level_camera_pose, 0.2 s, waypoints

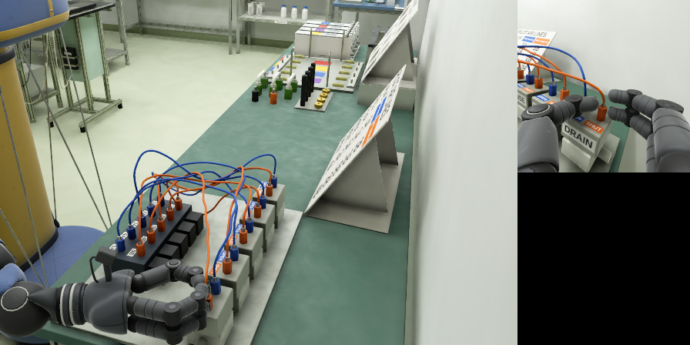R -66 504 522, 99 0 15, 15 -14 -98, 13, tips 0 -19 159, 15 16 159, -15 17 160. Camera 622, 1 49 87, 100 -2 0
R483626381599500515515486402013t500500500i500500500m500500500

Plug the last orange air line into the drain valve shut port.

R482625381599500515515486402025t500495500i500507501m500505500
